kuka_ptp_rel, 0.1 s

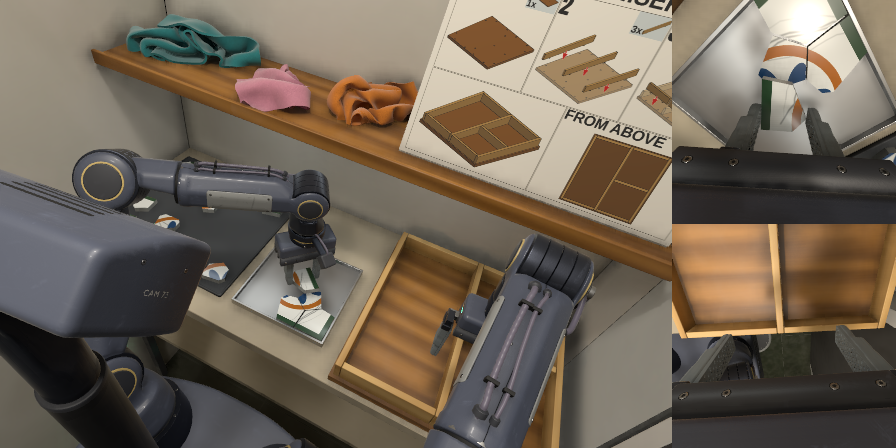R joints 1 -14 -2 86 -21 105 -9, 279 -362 173, 0 0 -100, 0 -100 0, 110. L joints -13 34 43 86 -34 87 -72, 393 -19 43, 0 0 -100, -72 70 0, 48. Torso joints 304. Base. Camera -87 -225 717, 68 21 -70, 41 -91 12

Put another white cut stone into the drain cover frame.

L: PTP_REL {A1 -0.57, A2 1.10, A3 0.65, A4 -0.86, A5 -0.70, A6 0.58, A7 -3.14}
L: GRIP(43.5)
